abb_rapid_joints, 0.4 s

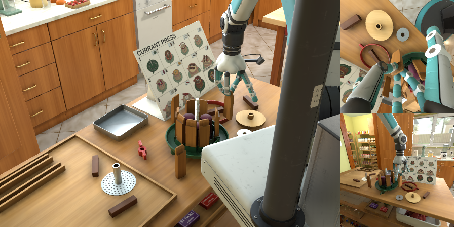R joints 13 37 103 0 41 -112, 581 -120 179, -1 0 -100, -16 99 0, 5, tips 0 -10 146, 97 -32 142, 6 9 146, -6 9 146, -94 -31 143. Torso joints 830. Base. Camera -372 504 847, 77 -32 -56, -40 -92 -3
MoveAbsJ [13.0,37.1,102.7,0.1,40.6,-112.1], vmax, fine, tool0;
g_MoveTo 5.0;
Set_thumb [0.0,-9.7,146.4];
Set_index [96.8,-31.6,141.8];
Set_middle [6.1,8.8,146.5];
Set_ring [-6.5,8.9,146.5];
Set_little [-94.4,-30.5,143.0];
Set_torso [830.0];
Set_base [0.0,0.0,0.0];

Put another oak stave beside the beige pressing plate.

MoveAbsJ [16.5,44.8,98.4,-0.1,36.6,-114.0], vmax, fine, tool0;
g_MoveTo 0.0;
Set_thumb [0.0,4.3,137.9];
Set_index [91.9,-30.0,143.8];
Set_middle [-0.8,-1.6,139.1];
Set_ring [0.6,-1.5,139.4];
Set_little [-92.2,-29.9,144.4];
Set_base [-0.1,0.0,0.0];
